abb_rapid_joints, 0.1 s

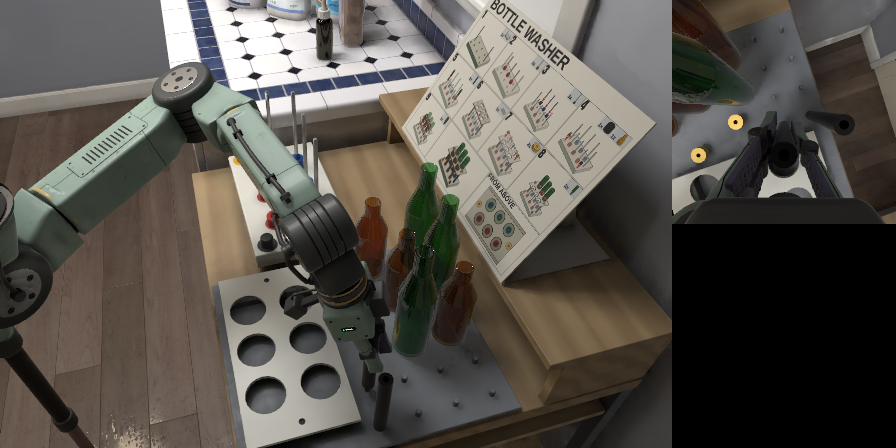R joints -39 103 81 116 -91 -83 -59, 696 -174 911, 28 -10 -95, -33 -94 1, 18. Torso joints 615. Base. Camera 527 -566 1582, 20 68 -70, 96 -27 1
MoveAbsJ [-39.5,103.3,80.8,115.7,-91.3,-82.9,-58.9], vmax, fine, tool0;
g_MoveTo 17.7;
Set_torso [614.5];
Set_base [0.0,0.0,0.0];

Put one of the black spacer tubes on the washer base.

MoveAbsJ [-39.6,104.2,78.8,115.0,-93.0,-84.3,-58.2], vmax, fine, tool0;
g_MoveTo 8.9;
Set_base [0.1,0.0,0.0];
